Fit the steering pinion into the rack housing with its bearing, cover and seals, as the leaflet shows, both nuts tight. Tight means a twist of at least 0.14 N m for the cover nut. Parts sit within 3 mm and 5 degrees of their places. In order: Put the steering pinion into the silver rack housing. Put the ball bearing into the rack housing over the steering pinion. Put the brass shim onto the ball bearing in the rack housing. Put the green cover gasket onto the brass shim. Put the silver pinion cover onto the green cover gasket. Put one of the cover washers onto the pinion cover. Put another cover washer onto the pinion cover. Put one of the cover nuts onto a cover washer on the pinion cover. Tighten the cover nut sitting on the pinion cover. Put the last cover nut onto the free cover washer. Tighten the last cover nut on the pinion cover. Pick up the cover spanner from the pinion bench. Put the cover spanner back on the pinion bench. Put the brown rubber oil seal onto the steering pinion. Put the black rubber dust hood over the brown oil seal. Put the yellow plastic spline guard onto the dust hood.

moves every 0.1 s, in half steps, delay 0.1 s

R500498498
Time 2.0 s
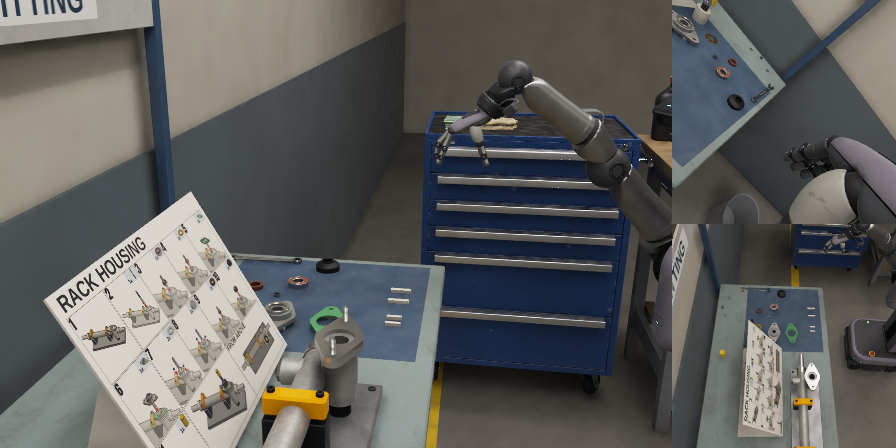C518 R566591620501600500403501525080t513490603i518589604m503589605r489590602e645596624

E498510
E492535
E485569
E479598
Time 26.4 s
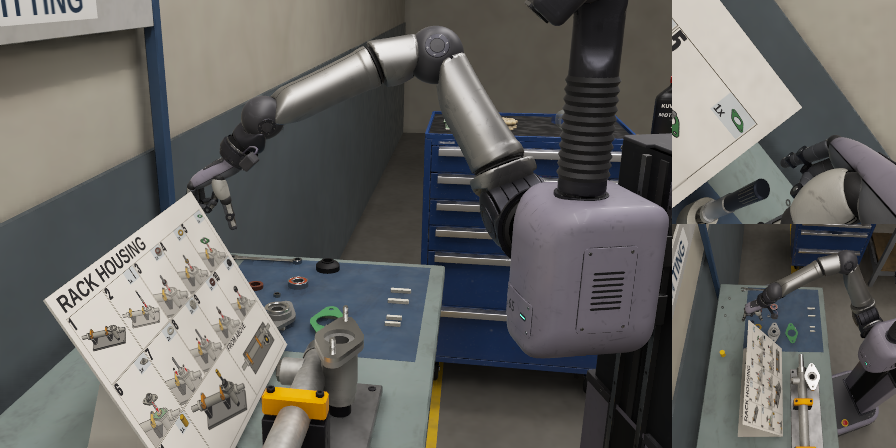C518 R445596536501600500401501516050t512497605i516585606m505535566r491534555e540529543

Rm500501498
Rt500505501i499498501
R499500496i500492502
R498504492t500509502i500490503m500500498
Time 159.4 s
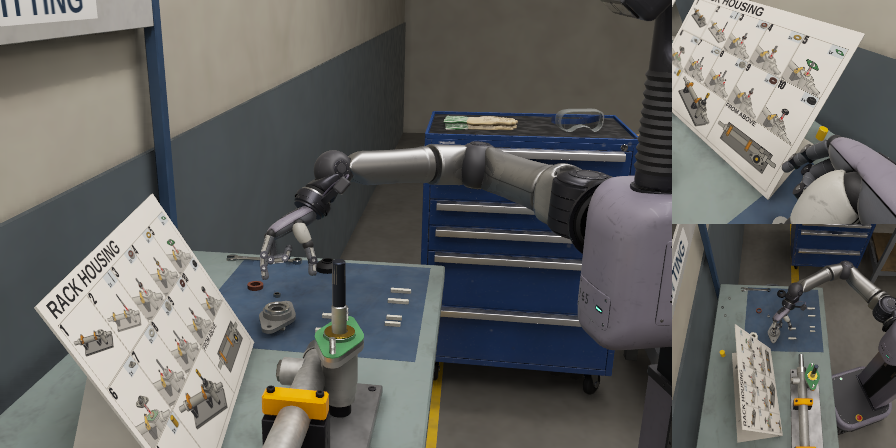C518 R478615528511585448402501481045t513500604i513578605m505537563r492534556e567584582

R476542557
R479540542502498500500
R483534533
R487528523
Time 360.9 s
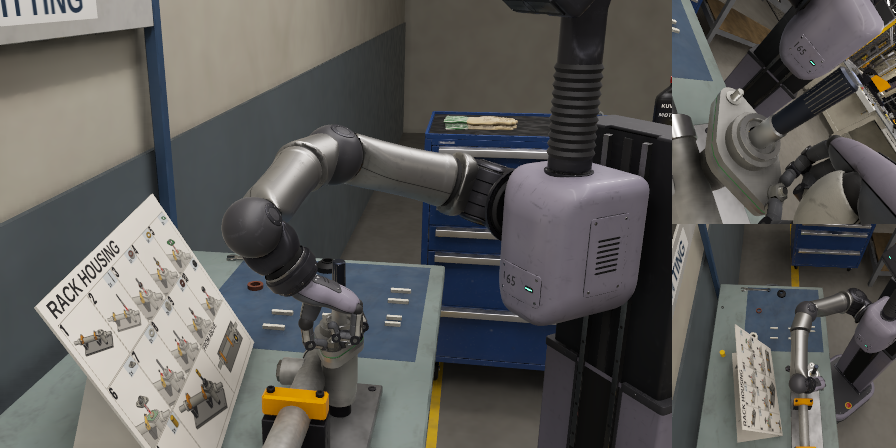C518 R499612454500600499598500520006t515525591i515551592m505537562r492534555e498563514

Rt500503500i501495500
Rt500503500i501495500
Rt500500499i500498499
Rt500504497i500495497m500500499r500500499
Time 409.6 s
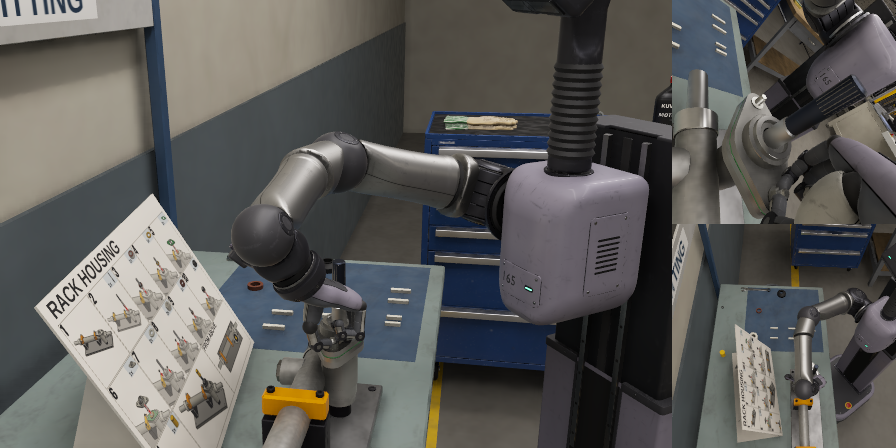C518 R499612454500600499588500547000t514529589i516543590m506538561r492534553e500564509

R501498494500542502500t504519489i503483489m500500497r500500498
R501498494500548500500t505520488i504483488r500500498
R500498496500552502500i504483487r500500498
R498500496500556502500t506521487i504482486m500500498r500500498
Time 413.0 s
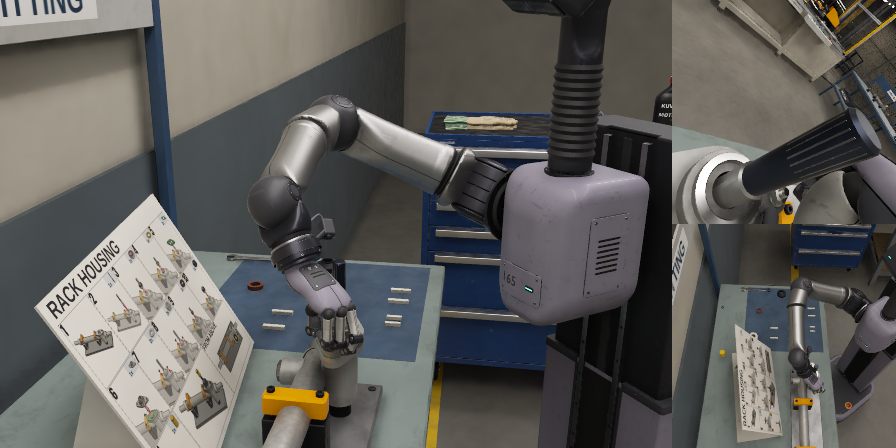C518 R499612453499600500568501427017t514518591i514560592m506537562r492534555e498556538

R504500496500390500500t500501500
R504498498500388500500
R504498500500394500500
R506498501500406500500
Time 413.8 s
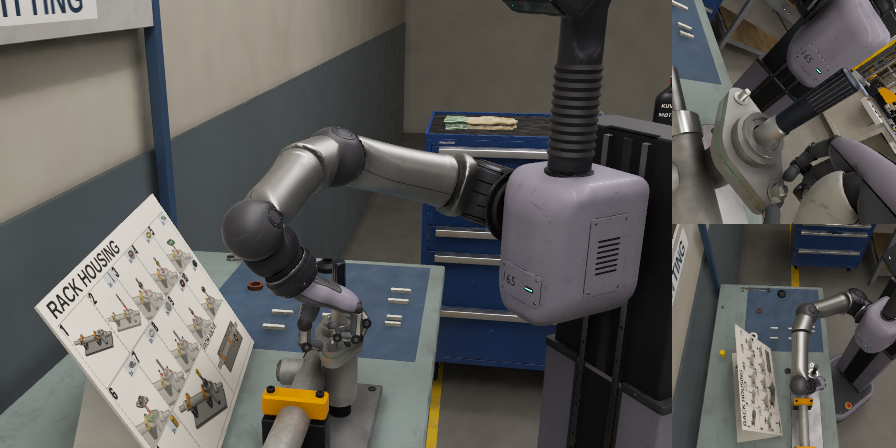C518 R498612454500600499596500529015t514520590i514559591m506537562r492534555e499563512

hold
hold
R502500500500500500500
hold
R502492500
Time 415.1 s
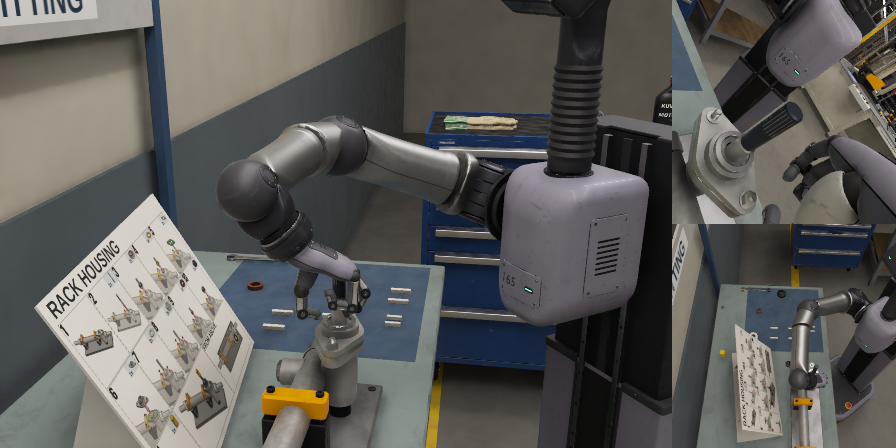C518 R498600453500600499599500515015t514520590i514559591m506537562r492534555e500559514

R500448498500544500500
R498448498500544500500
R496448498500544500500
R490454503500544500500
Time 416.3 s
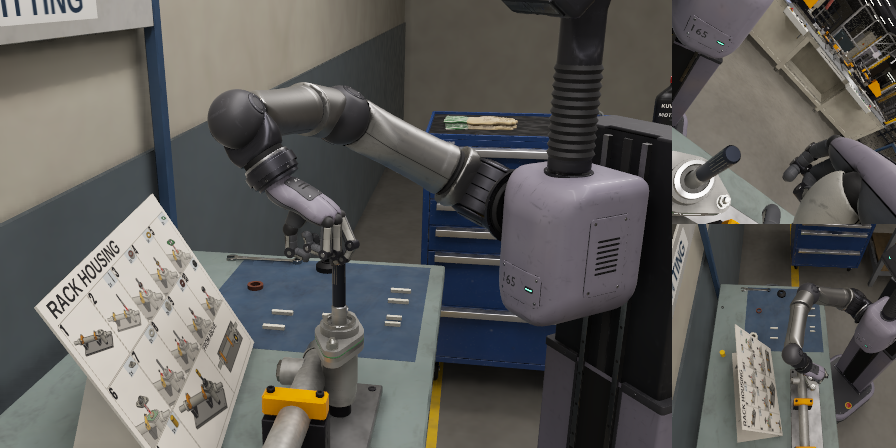C518 R495583454499600500592500460015t514520590i514559591m506537562r492534555e501550526

R472486526500542500500e497496550
R469486527500544502500
R471486528500544502500
R472488526500544500500
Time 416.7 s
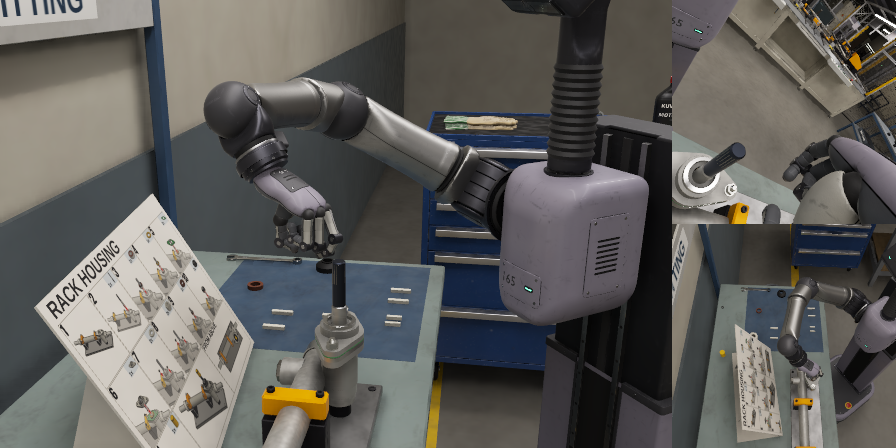C518 R490582458499600500580501440015t514520590i514559591m506537562r492534555e501549534

R472486526500544500500
R470488525500544500500
R471488530500542500500
R471492537500542500500
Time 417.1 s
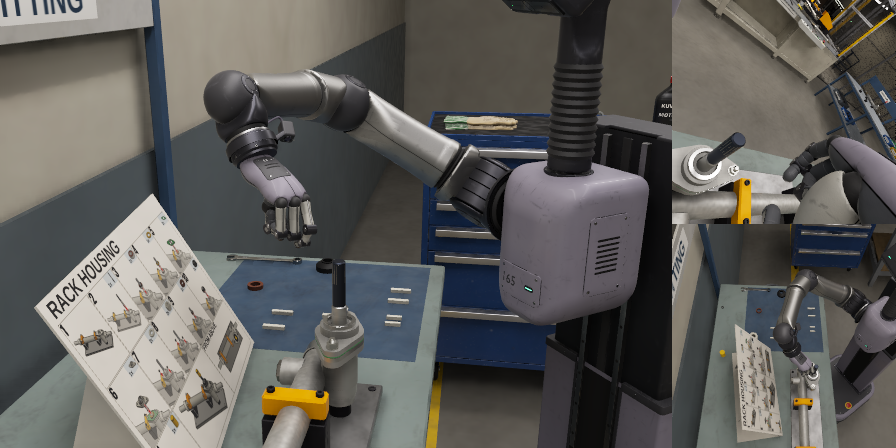C518 R484580463499600500561501421015t514520590i514559591m506537562r492534555e503547543

R471498556500544500500
R471504572500544500500
R473510582500544502500i500499500
R472514584500542502500
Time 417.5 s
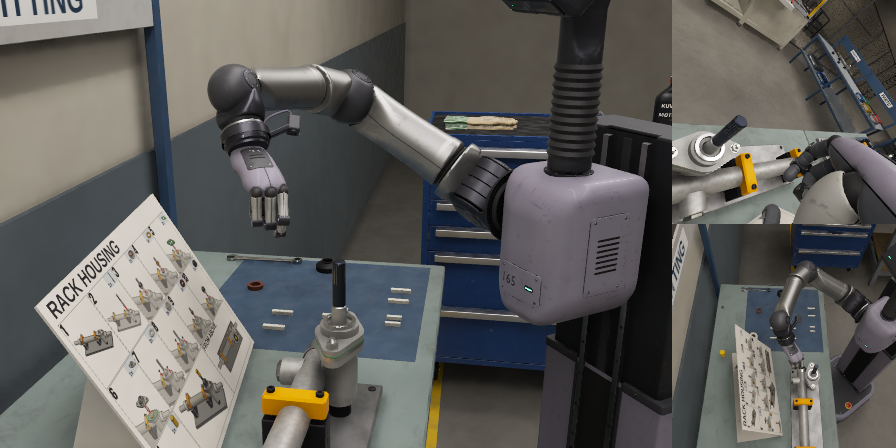C518 R478579472499600500537500407015t514520590i514559591m506537562r492534555e506547554

R474514586500542500500
R472512590500544500500t500501500e529530579
R468512591500544500500
R466514591502544500500
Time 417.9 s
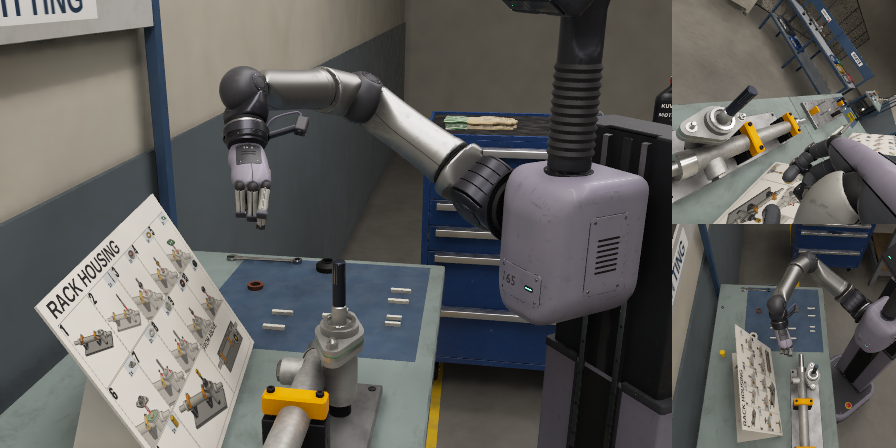C518 R473582488499600500510500400015t514520590i514558591m506537562r492534555e511550569

R468514589502544500500
R470512586502544500500
R470514588500542500500
R468516589500542500500e522560548
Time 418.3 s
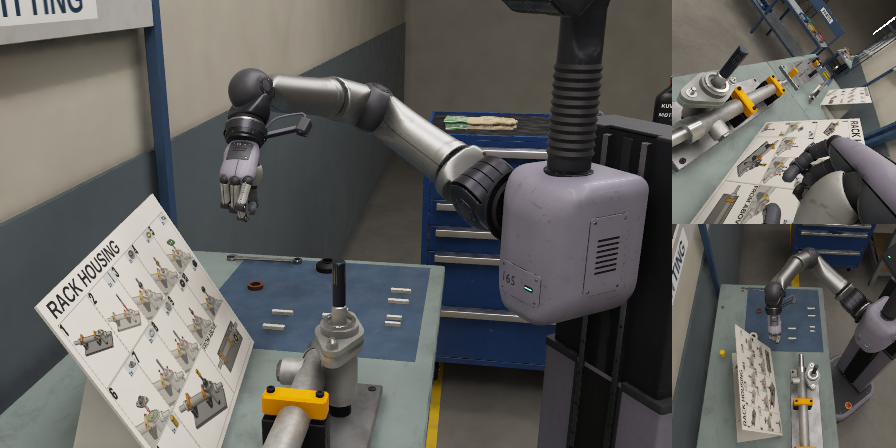C518 R466585505499600500482500402014t514521591i514558591m506537562r492534555e517556581

R468518591502542500500e518572544
R470516590502544500500
R472514590502544500500
R474514588500544500500
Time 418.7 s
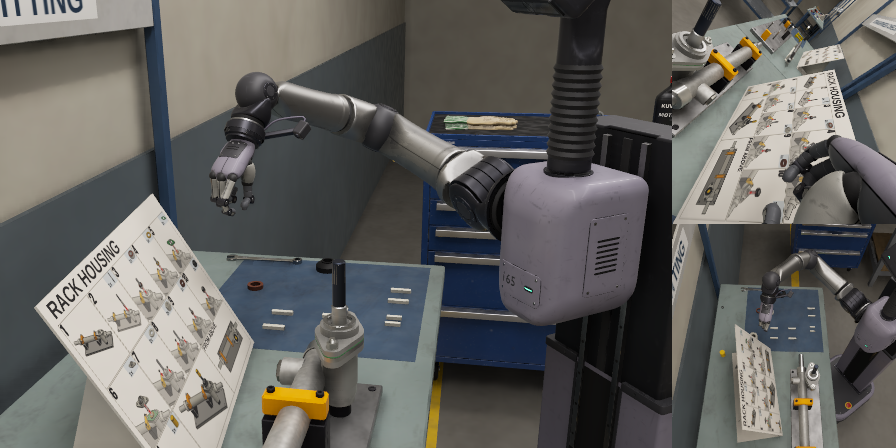C518 R460588521500600500456500410014t514521590i514558591m506537562r492534555e521568589

R468522583500544500500
R459530577500544502500
R454536568502544502500
R452536562502544502500
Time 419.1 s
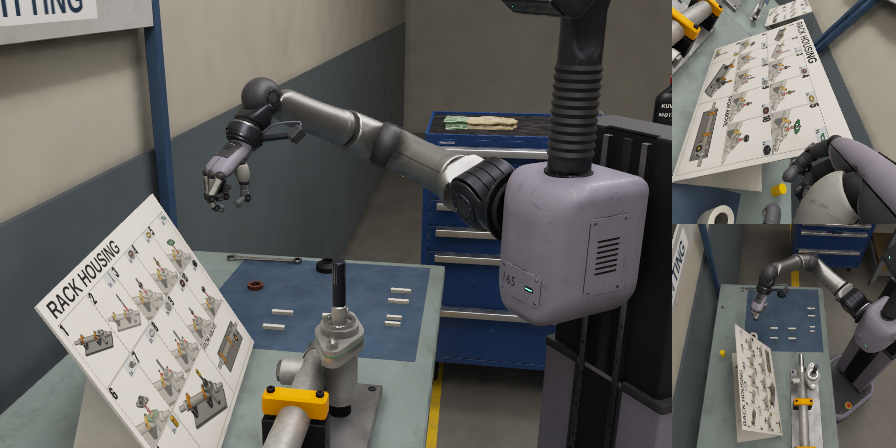C518 R454592537500600500433500426014t514521590i514558591m506537562r492534555e525577594

R452538564502544502500
R450540570500544504500
R449544572500544504500
R451546572500544502500
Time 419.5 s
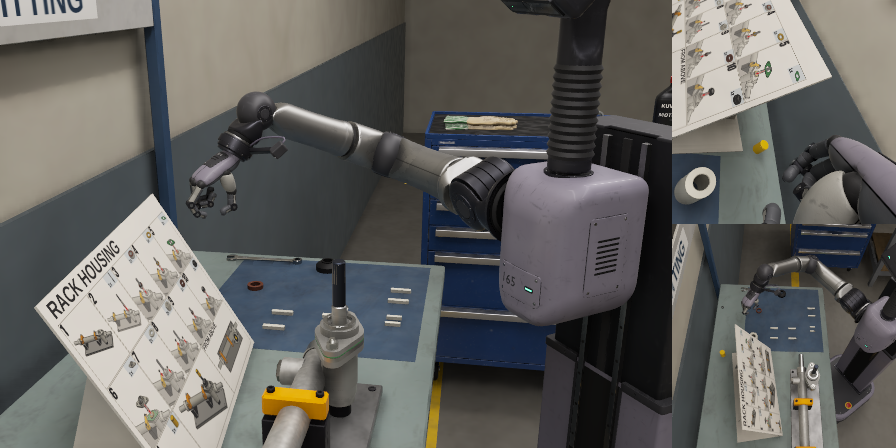C518 R444599549498600500415499447014t514521590i514558591m506537562r492534555e526582595

R451544572500542502500
R449540572500542504500
R449538574502544504500
R451536576502544504500
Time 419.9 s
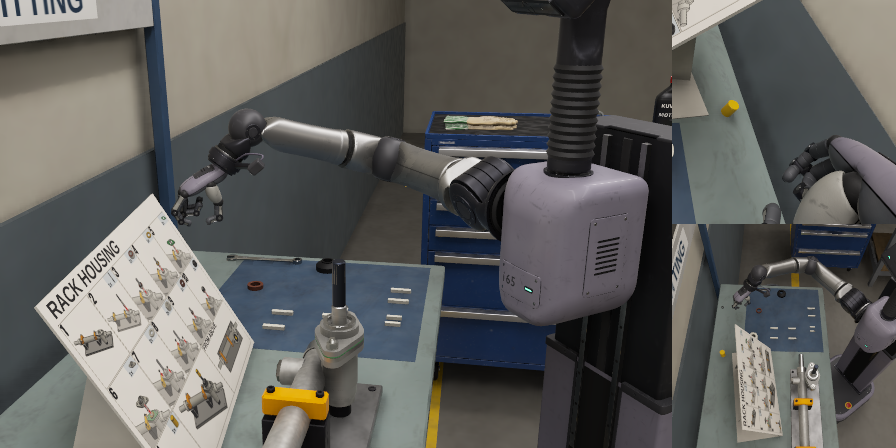C518 R435607563497600500404498472014t514521590i514558591m506537562r492534555e526583595

R453538574500544504500
R453540572500544504500
R452540570500544504500
R448544566500540502500
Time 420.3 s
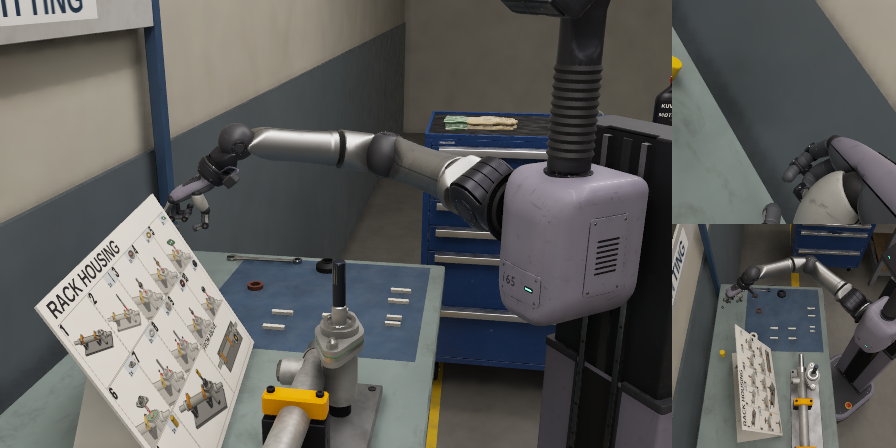C518 R425615577496600501400496500014t514521590i514558591m506537562r492534555e524580594

R445554557500528502500e449472459
R445566549502516502500
R450574540
R459572530
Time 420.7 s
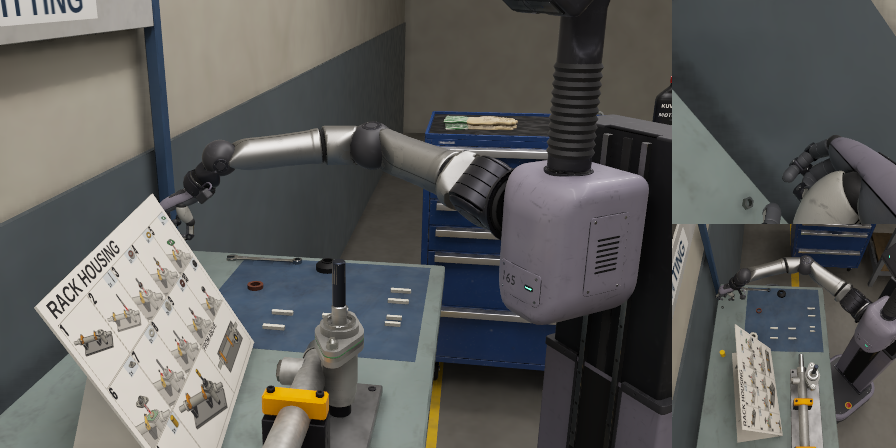C518 R415625589496600501402495519014t514521590i514558591m506537562r492534555e516575587

R472564518
R487556507
R496544502
R502532500
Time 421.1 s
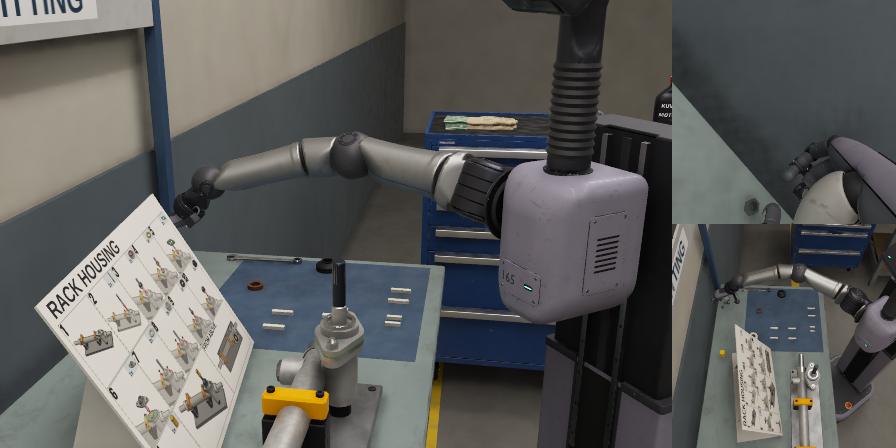C518 R409637593495600502402495520014t514521590i514558591m506537562r492534555e508578579

R502518500
hold
hold
R502496498500502500500
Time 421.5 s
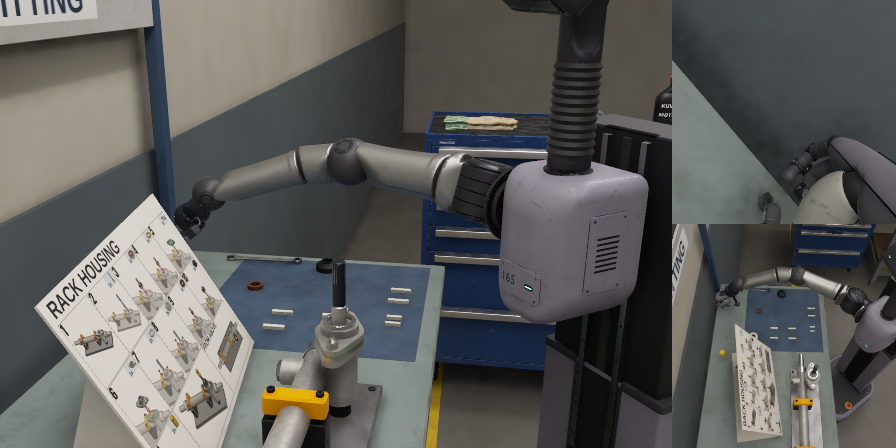C518 R409642593495600502402494520014t514521590i514558591m506537562r492534555e507581578

hold
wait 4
R502498496
hold
R502496496
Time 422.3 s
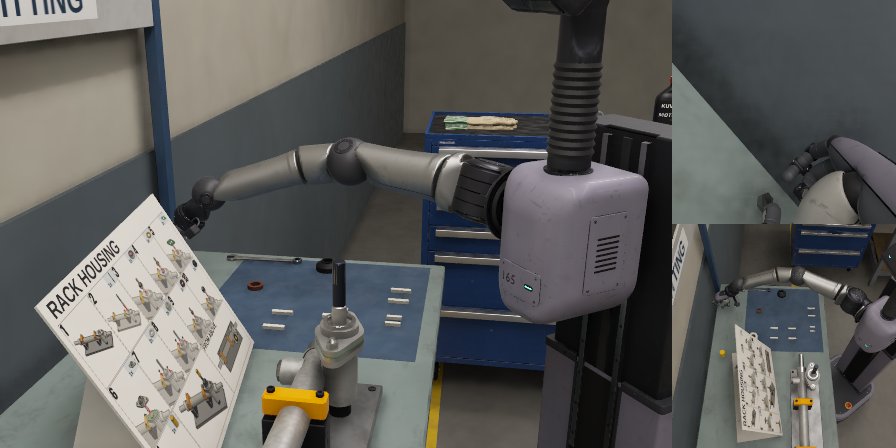C518 R409642593495600502402495521014t514521590i514558591m506537562r492534555e506580578

hold
hold
hold
R504504502500502500500
R506510505500506498500
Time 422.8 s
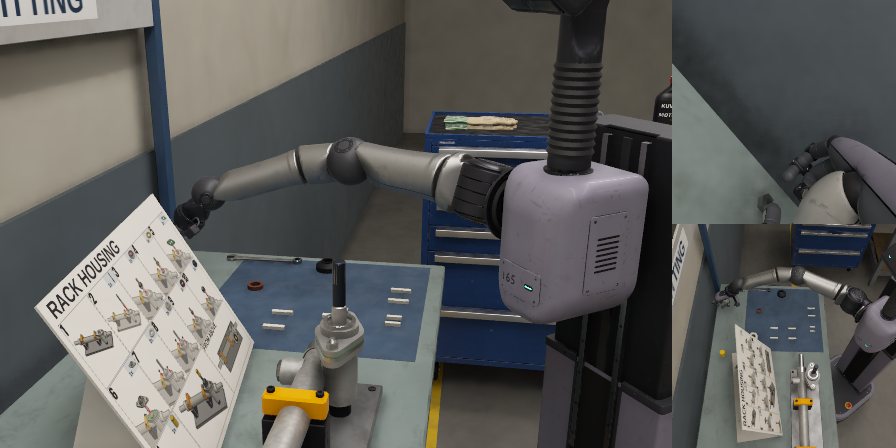C518 R409642593495600502402495521014t514521590i514558591m506537562r492534555e507580578

R506514505
R506514501
R504514498
R504514498
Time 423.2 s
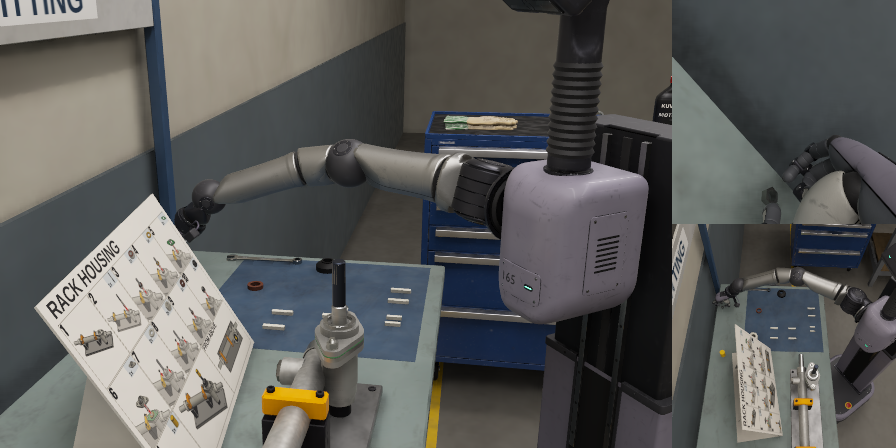C518 R409644594496600502403495523014t514521590i514558591m506537562r492534555e506581577

R502512498
R502508498
hold
hold
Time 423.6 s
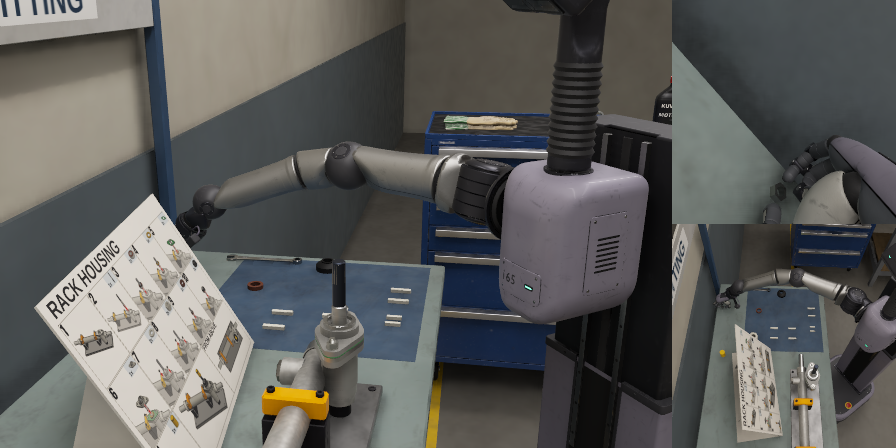C518 R410646594496600502403495523014t514521590i514558591m506537562r492534555e506582577

R502502498
Rt500503501i500496501
Rt501504501
Ri501495500
Ri501495500
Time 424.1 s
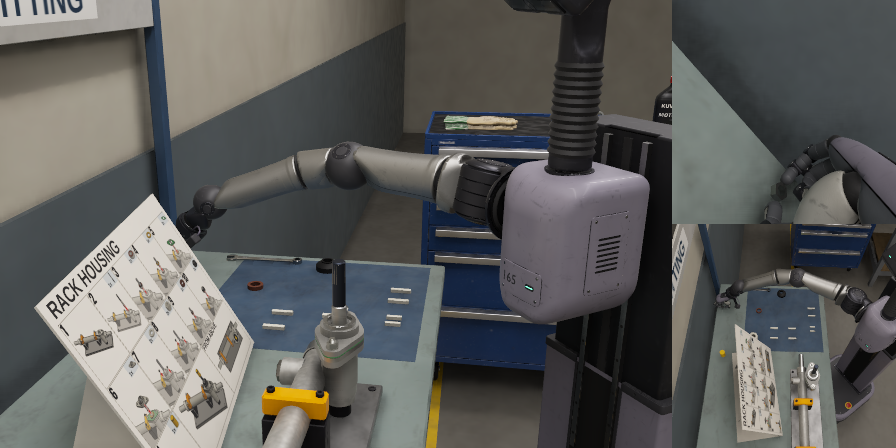C518 R410646594496600502403495523009t514523590i514555592m506537562r492534555e506582577

Rt500502500i500495500
Rt500502500i500495500
Rt500502500i500495500
Rt500499500i500499500
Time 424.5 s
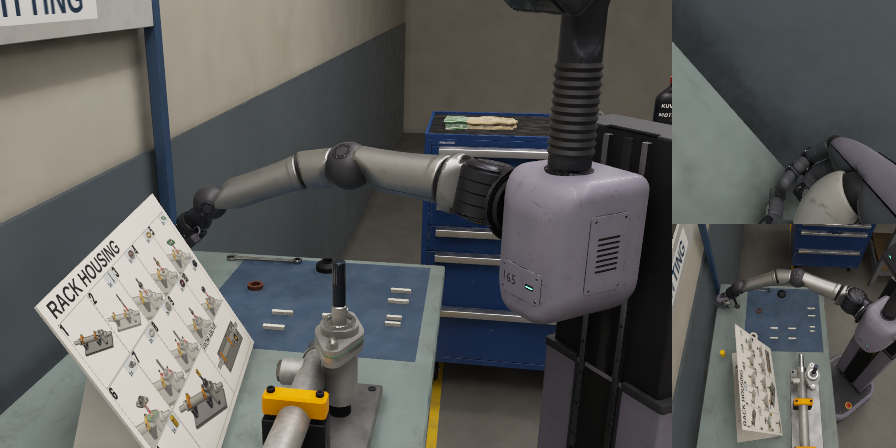C518 R410646594496600502403495523004t514526590i515549592m506537562r492534555e506582577

Rt500501499i500498499m500500499
Rt500502499m500500497r500500498
Rt500503499i500497499
R504494498m500500497r500500498
R504486498m500500497r500500498
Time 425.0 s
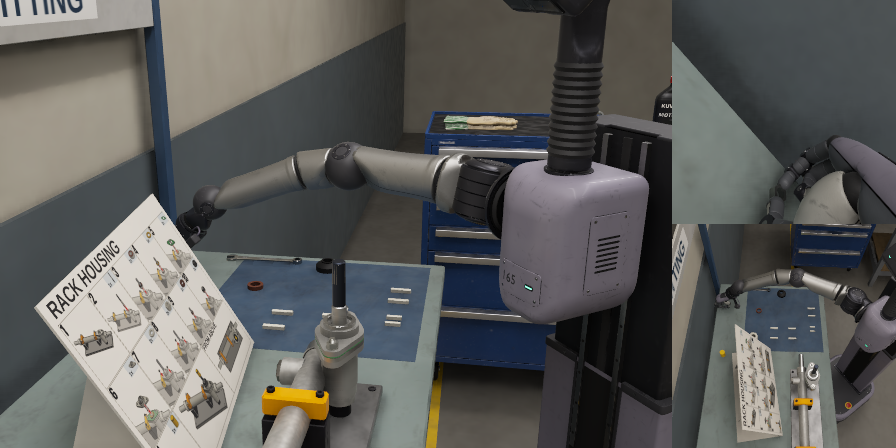C518 R410647594496600502403495523004t514526590i515548591m506537560r492534553e506582577

R504478496
R502474496t501503499i501496498m500500498r500500498
R502474496
R502476498
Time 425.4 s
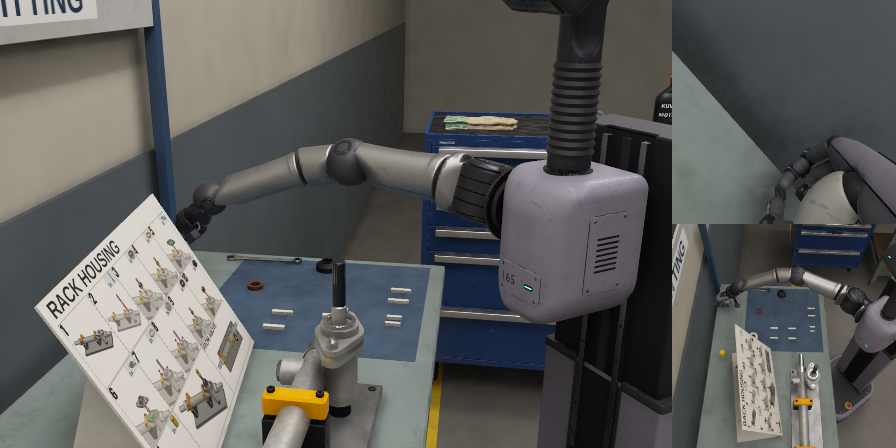C518 R410644594496600502403495523003t514526590i515548592m506537557r492534551e506581578

R502484498r500501499
hold
hold
hold
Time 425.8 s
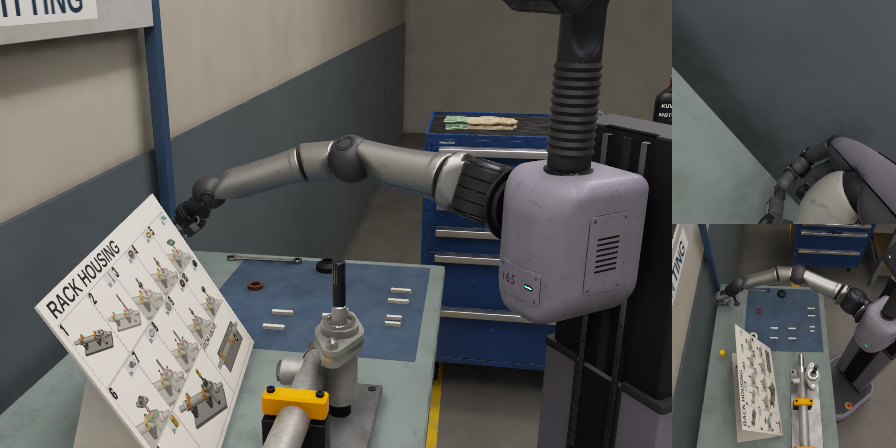C518 R410641594496600502403496523003t515526590i516548592m506537556r492535550e507579578

R505488494
R509476491498500498500
R515460487498502496500
R522446484498502496500
R526432476498502496500e530478529
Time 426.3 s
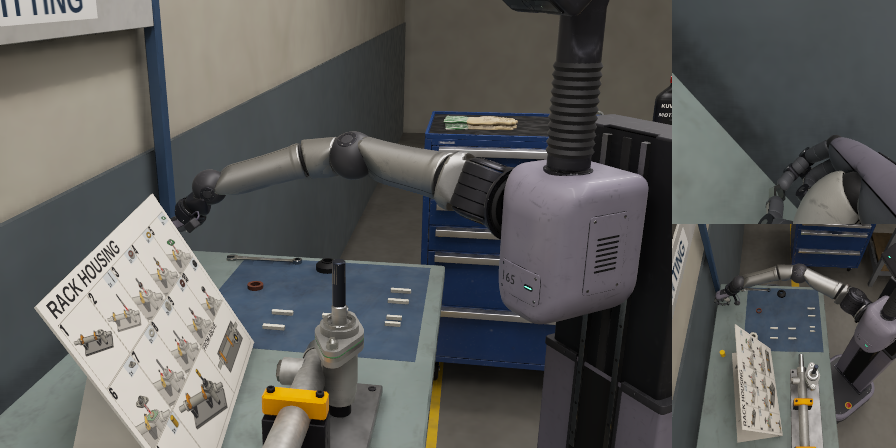C518 R411638593497600501403497524003t515526590i516548592m506537556r492535550e508577580

R531424469499502494500
R543432450499504494500
R554446431500504496500
R564460413500506498500
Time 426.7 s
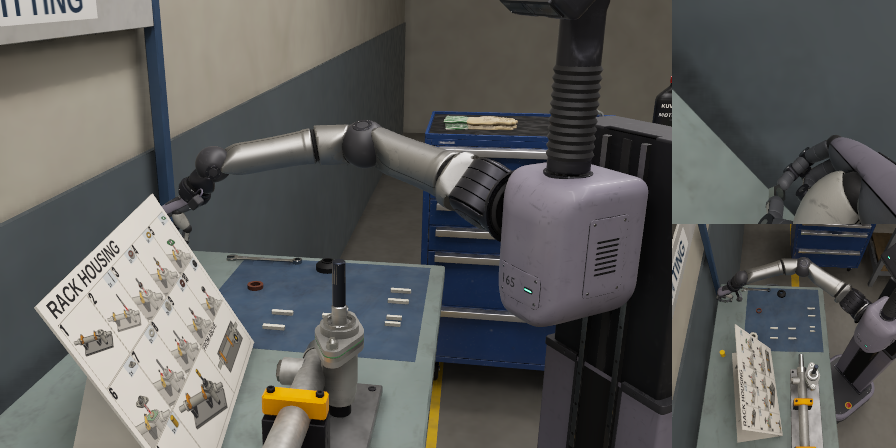C518 R416625587500600500403500525003t515526590i516548592m506537556r492535550e514573585

R569468406500506500500
R571472402500506500500
R571474402
R571476404500504498500
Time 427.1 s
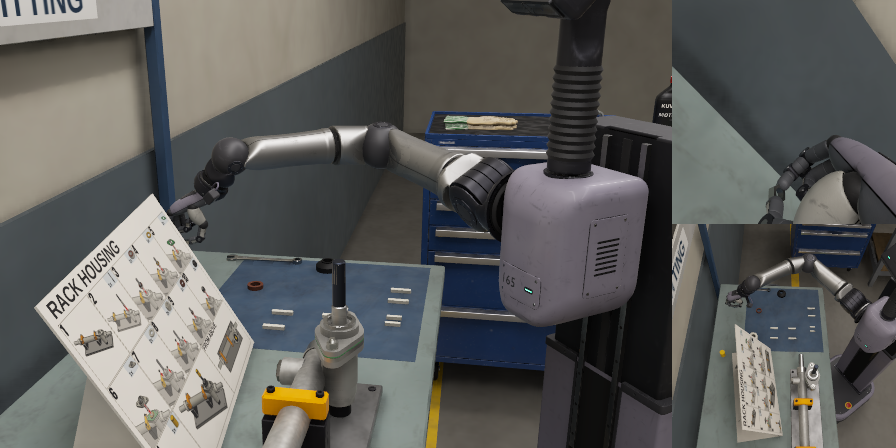C518 R428619571500600501404500529003t515526590i516548591m506537556r492535550e522576592

R571476404500506498500
R571474406500506498500
R571468406500506498500e492490495
R573464406498506498500
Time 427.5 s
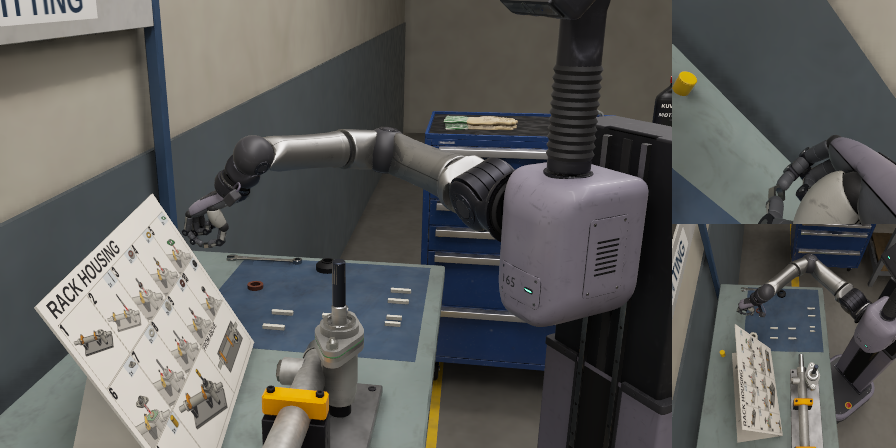C518 R440614554500600501405500532003t515526590i516548591m506537556r492535550e524578593

R575464404
R575464404500504498500
R575468406500504498500
R573470408500506498500
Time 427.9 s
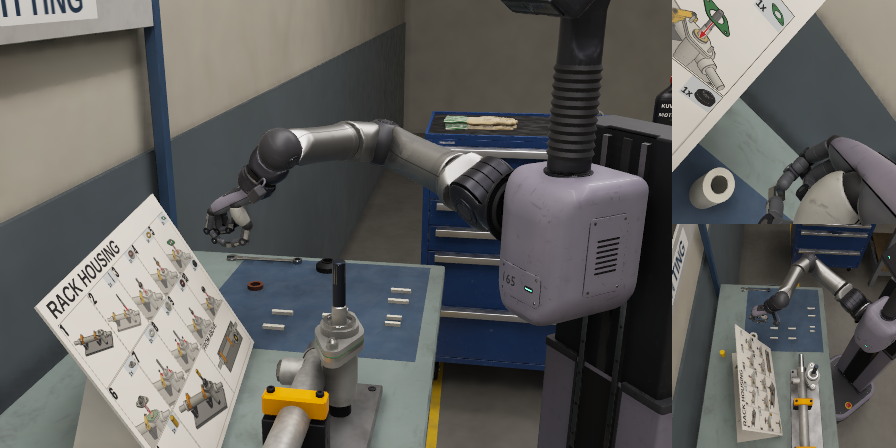C518 R453608538500600500406500535003t515526590i516548591m506537556r492535550e521573591

R573474408500506498500
R571472408500506498500
R571470406
R573470406498504500500
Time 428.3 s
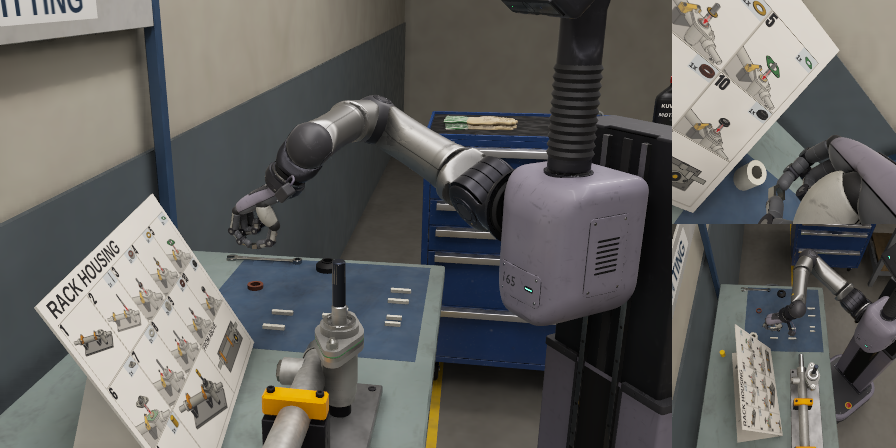C518 R466603521501600501408500539003t515526590i516548591m506537556r492535550e517560583

R577474407498506500500
R577474407
R575472406500506498500
R571478406e495442405
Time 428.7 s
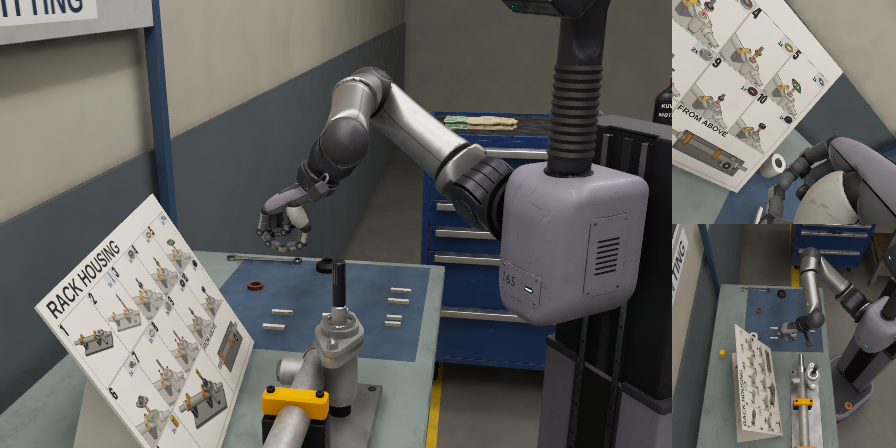C518 R480598504500600500409500542003t515526590i516548591m506537556r492535550e515546570

R567488408
R566498412500502500500
R566508416e500468406
R559520429
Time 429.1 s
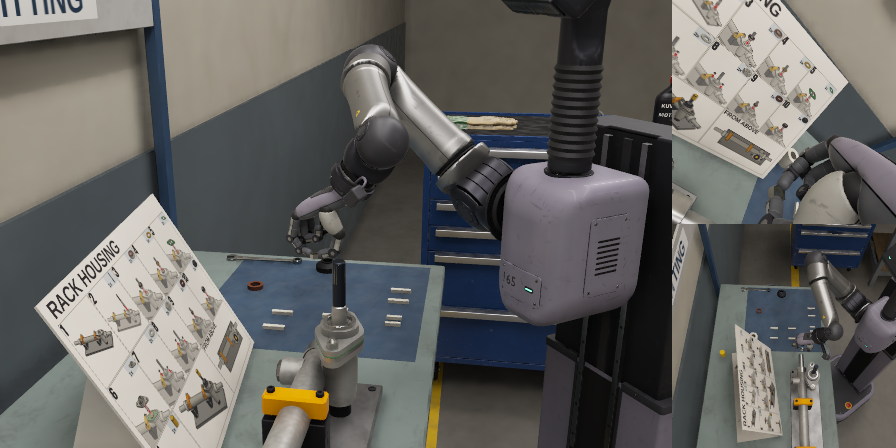C518 R492595488501600501410500544003t515526590i516548591m506537556r492535550e514536552

R545530446
R525538468
R511542485
R502538496
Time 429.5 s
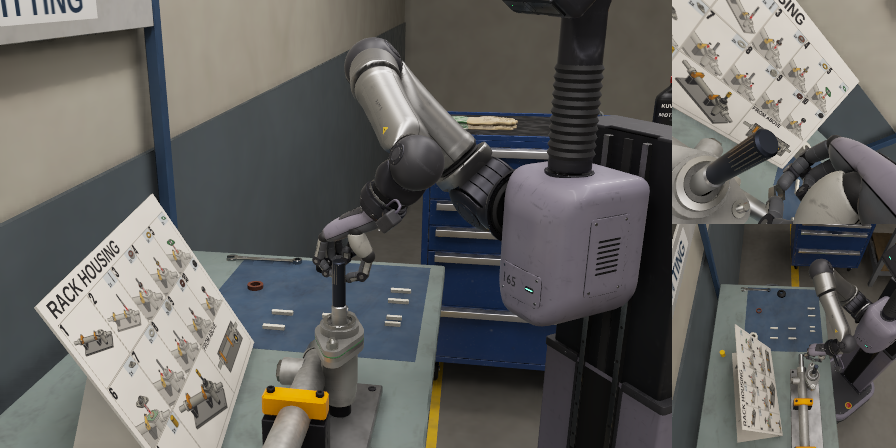C518 R501600477500600501410500544003t515526590i516548591m506537556r492535550e514533538

R502526500e486512495
R502514500
hold
hold
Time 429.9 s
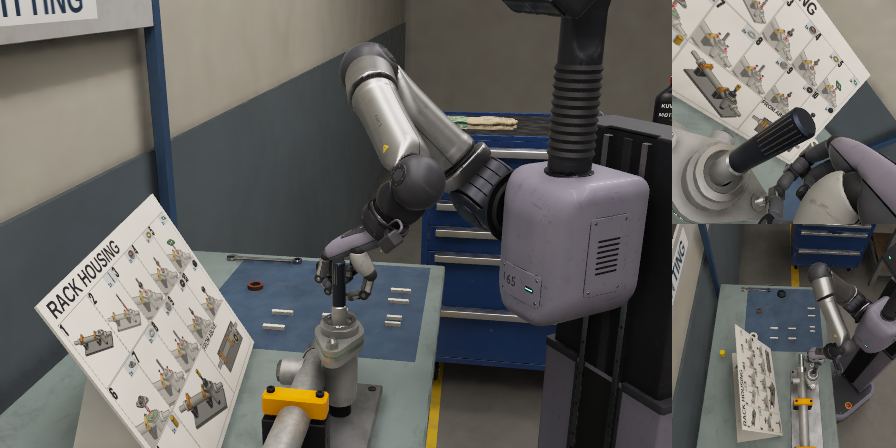C518 R501606477501600501410500544003t515526590i516548591m506537556r492535550e512535536

hold
hold
hold
R500500500
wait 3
R502502500502500500500
R504504502506500503500
R504508502508500503500
